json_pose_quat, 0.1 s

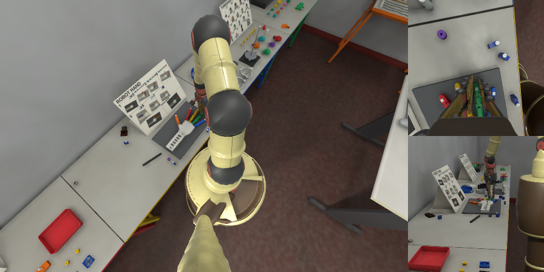R 401 -320 40, -7 1 -100, -99 11 7, 15. Camera 14 141 974, 26 -31 -91, -77 -64 0
{"arm": {"position": [0.401, -0.320, 0.040], "rotation": [0.020, 0.667, -0.744, -0.026], "gripper": 0.015}}

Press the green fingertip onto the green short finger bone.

{"arm": {"position": [0.401, -0.319, 0.038], "gripper": 0.000}}
